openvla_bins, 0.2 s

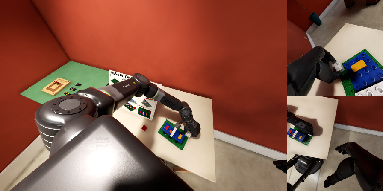R 471 265 301, -59 67 45, 47 -18 87, 96, tips 15 -12 123, 21 106 124, 4 106 125, -13 107 122, -28 104 102. L 310 263 661, 1 63 77, -78 -48 41, 14, tips 14 -27 124, 15 -67 125, 6 -45 63, -10 -43 56, -22 -42 51. Base. Head 40 52. Camera 723, 0 -62 -79

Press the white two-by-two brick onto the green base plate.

128 128 128 128 128 128 255 128 128 128 128 128 128 128 128 128 128 128 128 128 128 128 128 130 131 127 126 127 0 128 128 128 128 128 128 128 128 128 128 128 128 128 128 128 128 128 128 128 128
